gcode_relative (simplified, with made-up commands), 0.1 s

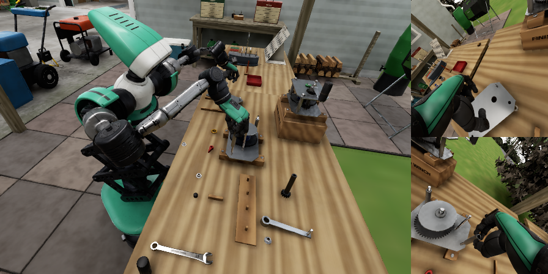R 574 -78 999, 0 0 -100, 100 0 0, 6, tips 15 37 123, 24 60 125, 6 56 125, -10 43 56, -22 42 51. L 432 382 969, 0 0 -100, -49 -87 0, 25, tips 17 -19 106, 16 -75 107, 6 -44 75, -10 -40 66, -22 -39 60. Base. Camera 662 -687 1447, -24 74 -62, 93 35 5

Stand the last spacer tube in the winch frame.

T1 G91 G1 X0.5 Y0.3 Z-2.9 A0.0 B0.0 C0.0 S0.0
T2 G91 G1 X0.0 Y0.0 Z0.0 A0.0 B0.0 C0.0 S24.9
